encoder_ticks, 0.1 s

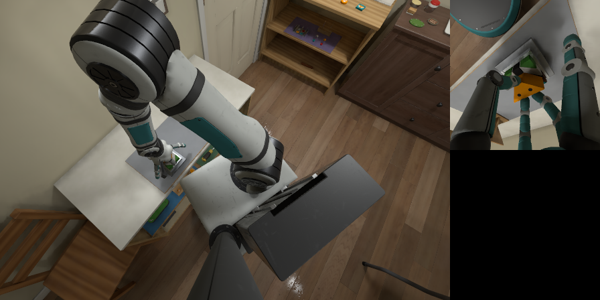R joints -42 31 134 -41 13 63, 370 232 98, 17 -5 -98, 93 33 14, 29, tips 0 -26 146, 96 -32 142, 12 17 146, -12 17 146, -89 -29 145. Torso joints 756. Camera -12 158 895, 30 -20 -93, -55 -83 0
1569,2399,3569,1587,2196,2759,29,0,-26,146,96,-32,142,12,17,146,-12,17,146,-89,-29,145,756

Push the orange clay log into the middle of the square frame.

1574,2405,3554,1682,2216,2658,14,0,-15,142,96,-31,142,8,9,142,-10,10,143,-89,-29,145,756
